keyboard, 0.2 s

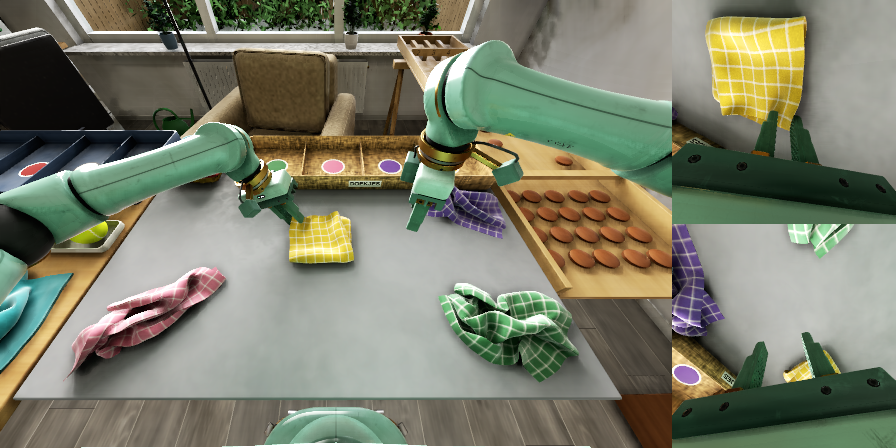R 148 313 272, 0 100 0, -36 0 -93, 46. L -99 408 340, 44 90 -1, -89 44 10, 18. Base. Head 0 52. Camera 1205, 0 78 62, 100 0 0

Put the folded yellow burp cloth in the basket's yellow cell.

L> a10 r3 w1
